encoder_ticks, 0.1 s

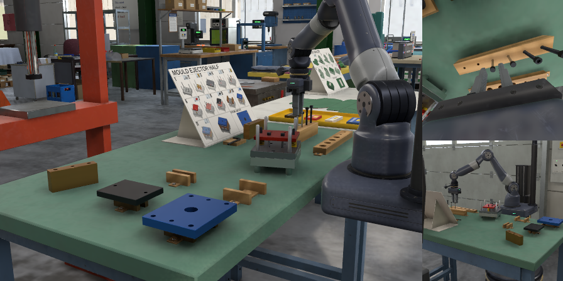R joints 45 43 72 0 65 -45, 430 -366 961, 0 0 -100, 1 -100 0, 28. Torso joints 513. Base. Camera -176 1190 1252, 52 -82 -23, -85 -53 -1
2556,2541,2863,2047,2789,1536,28,513,0,0,2048

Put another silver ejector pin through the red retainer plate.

2556,2544,2862,2047,2786,1536,28,513,0,0,2048
